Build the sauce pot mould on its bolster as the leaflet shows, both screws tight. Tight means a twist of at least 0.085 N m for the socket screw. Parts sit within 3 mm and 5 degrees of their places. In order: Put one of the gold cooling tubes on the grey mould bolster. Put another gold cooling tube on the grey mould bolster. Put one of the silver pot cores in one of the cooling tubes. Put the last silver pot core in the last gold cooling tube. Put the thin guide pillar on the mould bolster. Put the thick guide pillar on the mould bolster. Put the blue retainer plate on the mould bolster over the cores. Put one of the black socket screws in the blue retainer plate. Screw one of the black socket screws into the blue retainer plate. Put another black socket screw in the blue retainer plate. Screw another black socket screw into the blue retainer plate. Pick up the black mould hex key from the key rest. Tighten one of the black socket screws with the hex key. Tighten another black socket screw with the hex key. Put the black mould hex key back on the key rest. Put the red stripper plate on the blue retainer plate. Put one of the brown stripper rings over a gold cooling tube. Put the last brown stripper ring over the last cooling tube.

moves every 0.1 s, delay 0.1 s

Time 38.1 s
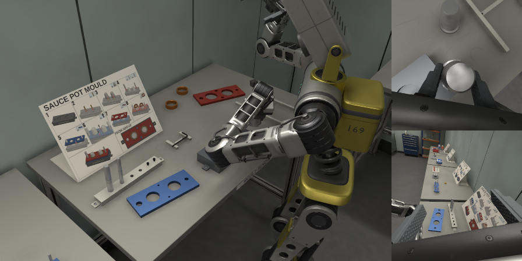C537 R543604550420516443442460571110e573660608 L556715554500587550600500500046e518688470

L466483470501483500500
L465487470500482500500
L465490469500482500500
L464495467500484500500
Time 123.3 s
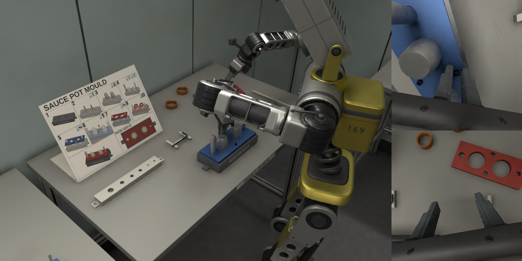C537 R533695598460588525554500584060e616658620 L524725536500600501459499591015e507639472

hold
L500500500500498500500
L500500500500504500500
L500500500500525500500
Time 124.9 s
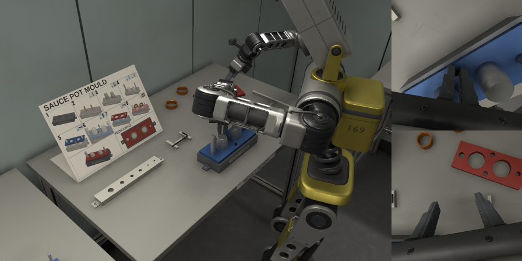C537 R533695598460588525554500584060e616658620 L524725536500600501600500494009e506644471

L499500498500559501500
L498500499500560500500
L498500499499560500500
L498500499499560501500
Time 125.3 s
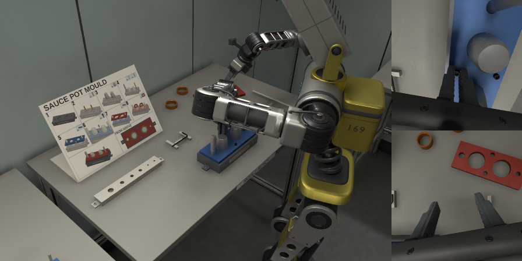C537 R533695598460588525554500584060e616657620 L524725536500600501558501419009e506645470

L498500499500559501500
L498500499500559501500
L498500499500560501500
L498500500500560501500e500499500
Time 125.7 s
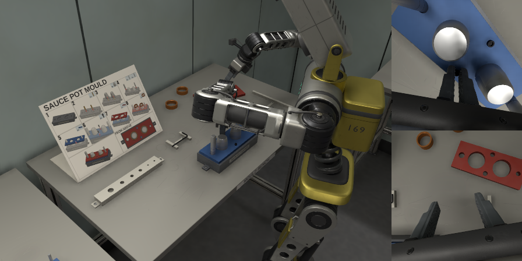C537 R533695598460588525554500584060e616657620 L524725536500600501474501403009e506646470

L498500500500560501500
L498500500500560501500
L498500500500555501500
L498500500500535501500
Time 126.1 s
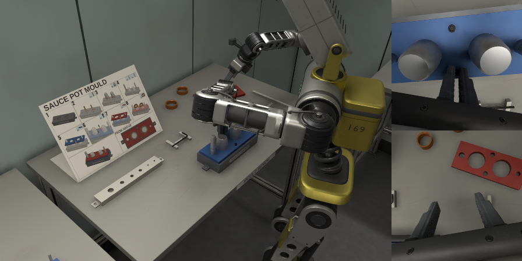C537 R533695598460588525554500584060e616657620 L524725536500600501408501460009e506646470

hold
hold
hold
L499500500500500501510
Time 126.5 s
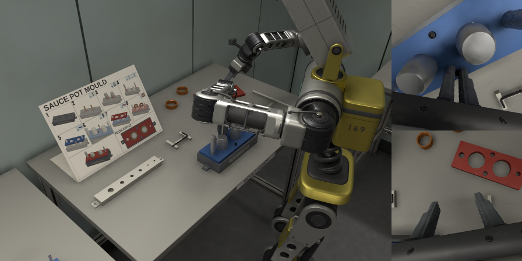C537 R533695598460588525554500584060e616657620 L524725536500600501400500490009e506647470

L499500500500500501505
hold
hold
L500500501500486500500
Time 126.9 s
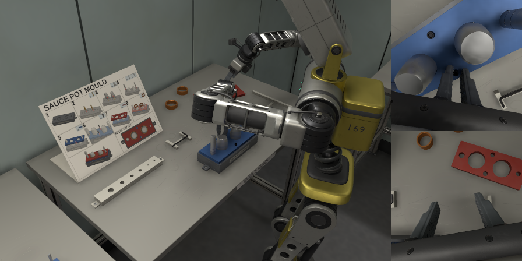C537 R533695598460588525554500584060e616657620 L523725536500600500400500491014e506647470

L500500500500463500500
L500500500500446500500e501497502
L500500500500441500500
L500500500501440499500
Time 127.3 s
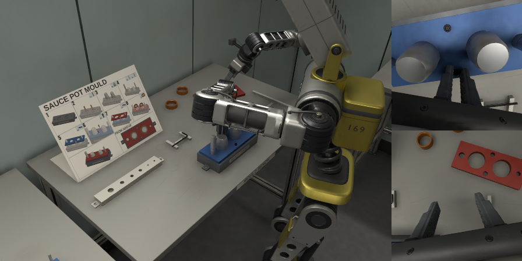C537 R533695598460588525554500584060e616657620 L523725536499600500416499447014e506646470

L500500500501440499500
L500500500500440500500
L500500500500440500500e501495502
L500500500500440500500
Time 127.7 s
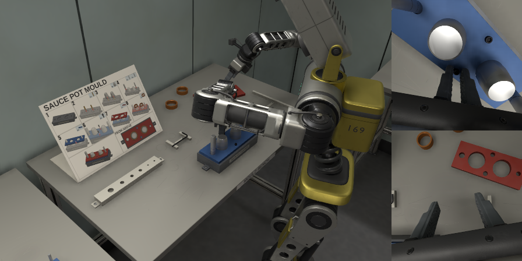C537 R533695598460588525554500584060e616658620 L523725536500600500489500401014e506646470

L500500500500440500500
L500500500500440499500
L500500500501440500500
L500500500501440500500
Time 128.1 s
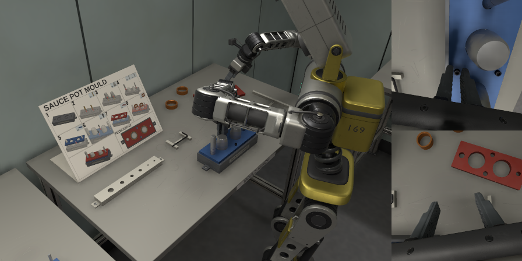C537 R533695598460588525554500584060e616657620 L523725536500600500570500429014e506645471

L500500500500441500500e501494501
L500500500500441500500
L500500500500440500500
L500499500501440500500
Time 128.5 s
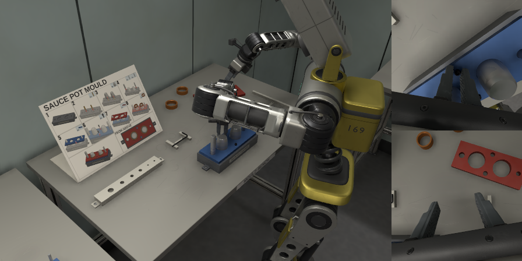C537 R533695598460588525554500584060e616658620 L523725536500600500600500509014e507643471

L500500500501440500500
L500500500500440499500
L500500500500440499500
L500500500500440500500e502493503
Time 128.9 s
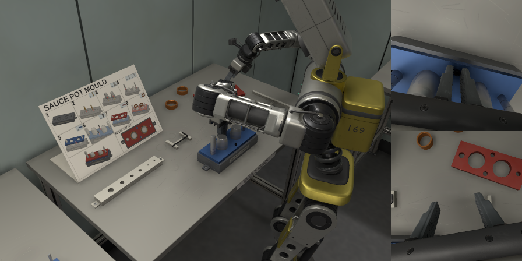C537 R533695598460588525554500584060e616658620 L523725536500600501555500583014e507642471

L500500500500441500500
L500500500500441500500
L500500500500440499500
L500500500500453500487
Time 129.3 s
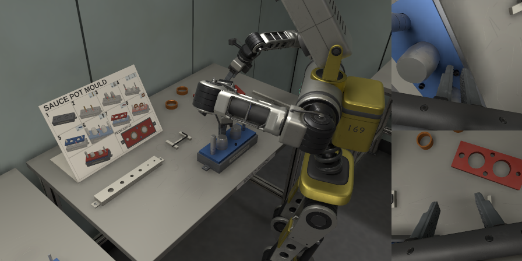C537 R533695598460588525554500584060e616658620 L523725536500600501470499595014e507640472

L500500500500477500500
hold
hold
L500500500500513500500
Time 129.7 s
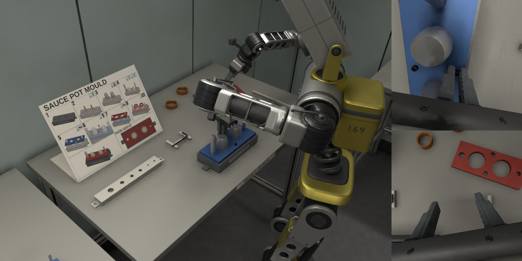C537 R533695598460588525554500584060e616658620 L523725536500600500433500574009e507639473

L500500500500537500500
L500500500500554500500
L500500500500559500500
L500500500500560500500
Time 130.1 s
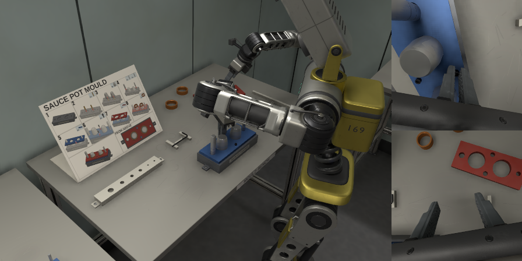C537 R533695598460588525554500584060e616658620 L523725536500600500474500597009e507640472

L500500500500560501500
L500500499500560501500e500500500
L500500499500560500500
L500500499499560500500
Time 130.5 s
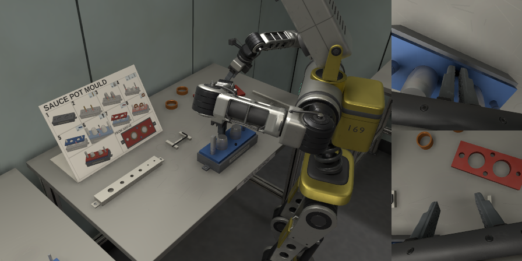C537 R533695598460588525554500584060e616658620 L523725536500600501559500581009e507642471

L500500498499559500500
L500500498499559501500
L499500498500560501500
L499500498500560500500
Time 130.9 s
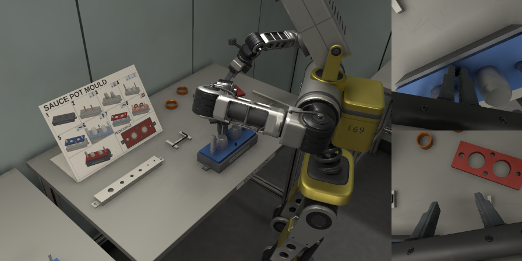C537 R533695598460588525554500584060e616658620 L524725536500600501600500506009e506644471

L499500498499560500500
L498500498499559501500
L498500498499559501500e500500500
L498500498499560501500
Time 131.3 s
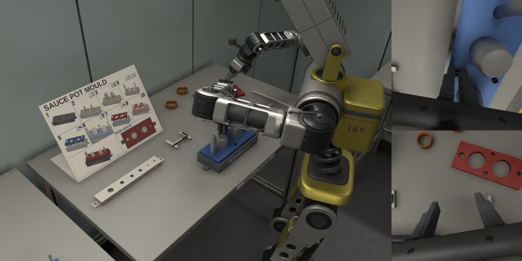C537 R533695598460588525554500584060e616658620 L524725536500600501567500426009e506645470

L498500499500560501500
L497500499500560501500
L497500499500560501500
L497500499500559501500
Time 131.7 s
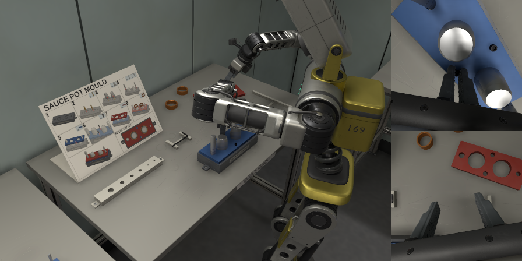C537 R533695598460588525554500584060e616657620 L524725536500600501484501401009e506646470

L497500500500559501500e500499500
L498500500500560501500
L498500500500560501500
L498500501500546501510
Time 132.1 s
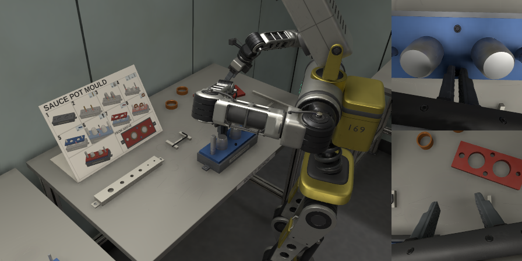C537 R533695598460588525554500584060e616657620 L524725536501600500413501450009e506646470

L498500501500522501506
L499500500500506501500
L500500500
L500500500500487500500
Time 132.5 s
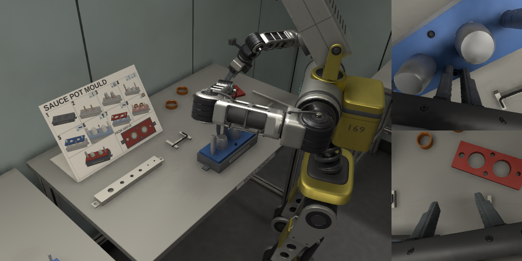C537 R533695598460588525554500584060e616657620 L523725536500600500400500490015e506647470

L500500500500463500500
L501500500500446500500e501497502
L501500500501441500500
L500500500501440500500
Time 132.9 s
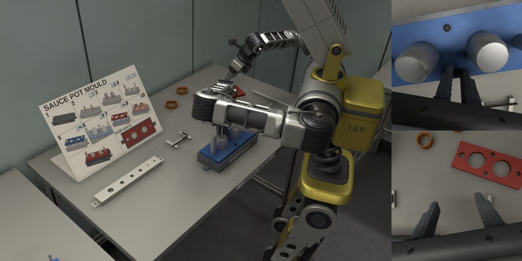C537 R533695598460588525554500584060e616657620 L523725536499600500415499447015e506646470

L499500500500440499500
L500500500500440499500
L501500500500440500500e501496502
L500500500500440500500
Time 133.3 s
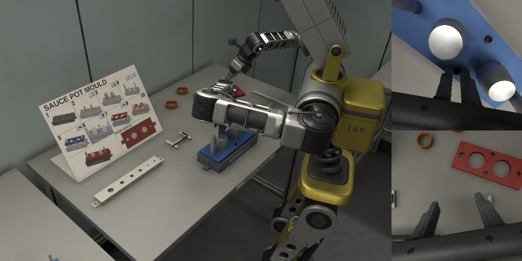C537 R533695598460588525554500584060e616658620 L523725536500600500489500401015e506646470

L500500500500440500500
L500500500501440500500
L500500500501440500500
L499500500500440500500e501497502
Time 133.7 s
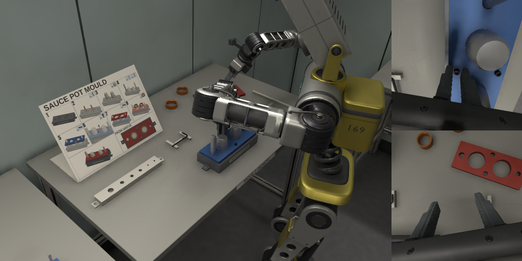C537 R533695598460588525554500584060e616657620 L524725536500600500570500429015e506645471

L500500500500440500500
L500500500500441500500
L500500500500441500500
L500500500501440500500e501496502
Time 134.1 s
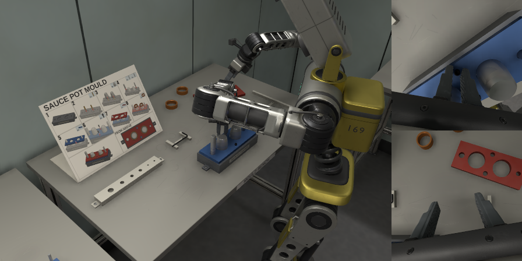C537 R533695598460588525554500584060e616658620 L523725536500600500600500509015e506644471

L500500500501440500500
L500500500500440499500
L500500500500440499500
L500500500500440500500e502493503
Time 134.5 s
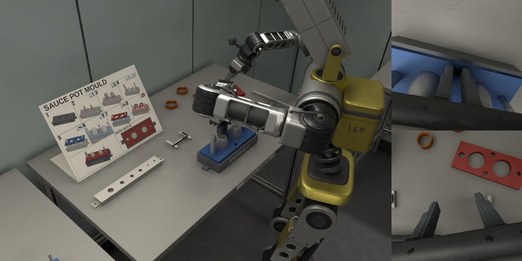C537 R533695598460588525554500584060e616658620 L523725536500600500555500583015e507642471

L500500500500440500500
L500499500500441500500
L500500500500441500500
L500500500500453500486
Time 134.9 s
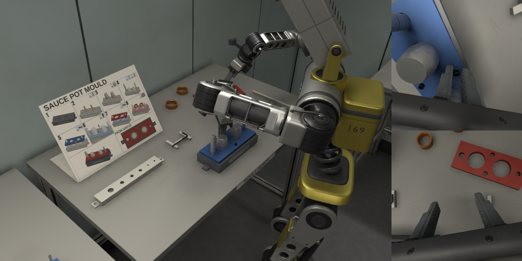C537 R533695598460588525554500584060e616658620 L523725536500600500470499595015e507640472

L500500500500477500500
L500500500500494500500
hold
hold
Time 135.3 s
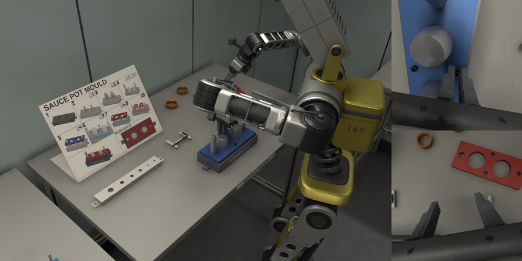C537 R533695598460588525554500584060e616658620 L523725536500600500433500574009e508639473

hold
L500500500500525500500
L500500500500550500500
L500500500500559500500
L500500500500559500500
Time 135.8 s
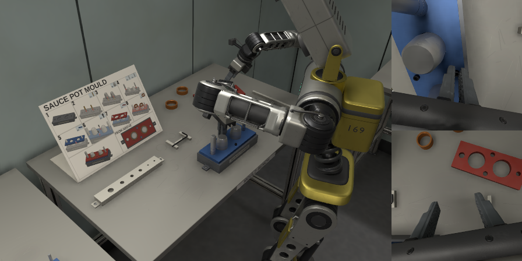C537 R533695598460588525554500584060e616658620 L523725536500600500464500593009e507640472

L500500500500559500500
L500500499500560500500
L500500499500560500500
L500500499500560500500e500499500
